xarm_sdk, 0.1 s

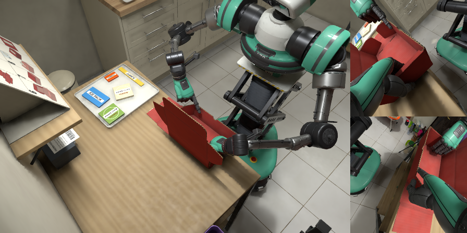R 403 -181 885, -7 -30 -95, 18 94 -30, 0, tips 31 83 87, 26 146 93, 5 40 64, -10 38 58, -21 38 54. L 487 117 836, 2 13 -99, 21 97 13, 3, tips 18 -40 124, 21 -59 123, 4 -56 123, -12 -57 120, -27 -59 109. Base. Camera 965 362 1785, -41 -44 -80, -71 70 -3
right.set_servo_cartesian([403.4, -180.7, 884.8, -162.4, -0.6, 168.9])
right.set_gripper_position(0)
right.move_thumb(30.6, 82.8, 87.2)
right.move_index(26.3, 146.5, 93.4)
right.move_middle(5.5, 40.1, 63.7)
right.move_ring(-9.9, 37.9, 58.2)
right.move_little(-21.0, 37.5, 54.5)
left.set_servo_cartesian([486.8, 117.0, 836.3, 172.7, -0.5, 167.9])
left.set_gripper_position(28)
left.move_thumb(17.9, -39.5, 124.2)
left.move_index(21.4, -59.0, 122.8)
left.move_middle(3.8, -56.4, 123.4)
left.move_ring(-12.0, -56.9, 119.9)
left.move_little(-27.2, -59.1, 109.1)
base.move(0.0, 0.0, 0.0)

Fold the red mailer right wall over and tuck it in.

right.set_servo_cartesian([391.1, -177.0, 884.9, -162.4, -0.6, 166.7])
right.move_thumb(30.6, 82.7, 87.4)
right.move_index(28.9, 149.6, 88.3)
right.move_middle(5.5, 40.1, 64.4)
right.move_ring(-10.1, 37.9, 58.3)
right.move_little(-20.4, 37.3, 54.6)
left.set_servo_cartesian([486.9, 117.4, 834.1, 172.6, -0.6, 167.8])
left.set_gripper_position(0)
left.move_thumb(17.0, -61.5, 114.2)
left.move_index(20.1, -44.4, 116.9)
left.move_middle(3.8, -53.3, 121.3)
left.move_ring(-12.0, -56.7, 119.9)
left.move_little(-27.4, -59.7, 108.8)
